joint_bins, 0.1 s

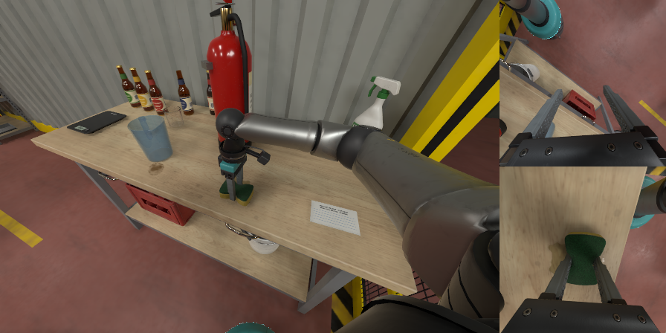R joints 70 38 -75 99 75 -95 13, 418 -120 19, 0 0 -100, -71 71 1, 40. L joints 112 60 -91 81 -82 110 -158, 419 350 240, 0 0 -100, 0 100 0, 80. Torso joints 267. Camera 87 -31 424, 69 -28 -66, -38 -93 0

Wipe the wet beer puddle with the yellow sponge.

128 128 128 126 128 128 125 123 128 128 128 128 128 128 128 255 128
